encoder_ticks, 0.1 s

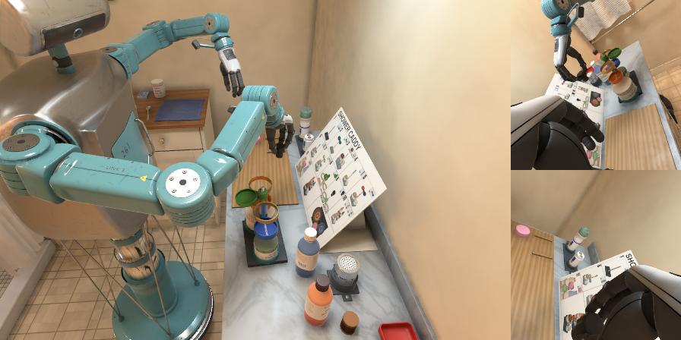R joints 86 19 -74 85 72 -67 15, 538 9 278, 1 0 -100, 64 76 0, 25, tips 16 26 124, 22 66 125, 3 67 125. L joints 92 79 -75 114 111 -69 -25, 403 299 321, 0 0 -100, -50 87 0, 37, tips 15 -21 125, 21 -73 126, 4 -73 126. Torso joints 398. Base. Camera 448 -692 787, 2 76 -65, 100 -5 -3
3023,2264,1211,3015,2862,1287,2216,25,16,26,124,22,66,125,3,67,125,3099,2948,1196,3348,3310,1261,1758,37,15,-21,125,21,-73,126,4,-73,126,398,0,0,2048

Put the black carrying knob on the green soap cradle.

3037,2330,1260,3044,2980,1247,2060,10,18,51,116,20,50,120,4,59,122,3100,2948,1196,3349,3309,1260,1759,37,15,-20,125,21,-73,126,4,-73,126,398,0,0,2048
